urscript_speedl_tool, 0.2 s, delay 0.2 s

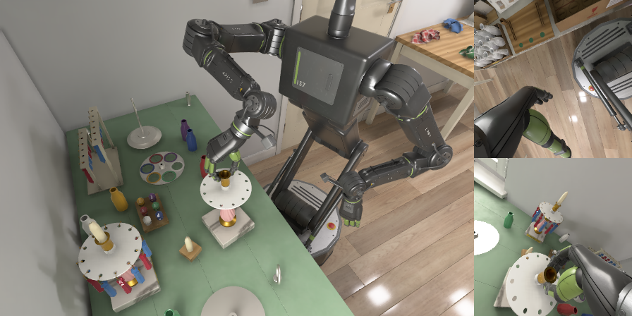R -42 603 509, 1 100 0, -94 1 -34, 24, tips 15 26 124, 23 67 125, 6 63 125, -10 43 56, -22 42 51. L 439 932 616, 60 62 50, 31 -76 58, 96, tips 15 12 123, 21 -106 124, 4 -106 125, -13 -107 122, -28 -104 102. Base. Camera 1630, -1 73 69, 100 1 0

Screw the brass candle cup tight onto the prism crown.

speedl(in_tool([0.000, -0.005, 0.000, -0.03, 0.00, 1.08]), a=5) # right
rq_move(232) # right
set_thumb([0.000, 0.000, 0.000]) # right
set_index([0.000, 0.000, 0.000]) # right
set_middle([0.000, 0.000, 0.000]) # right
set_ring([0.000, 0.000, 0.000]) # right
set_little([0.000, 0.000, 0.000]) # right
speedl(in_tool([0.000, 0.000, 0.000, 0.00, 0.00, 0.00]), a=5) # left
rq_move(0) # left
set_thumb([0.000, 0.000, 0.000]) # left
set_index([0.000, 0.000, 0.000]) # left
set_middle([0.000, 0.000, 0.000]) # left
set_ring([0.000, 0.000, 0.000]) # left
set_little([0.000, 0.000, 0.000]) # left
set_base([0.000, 0.000, 0.00])
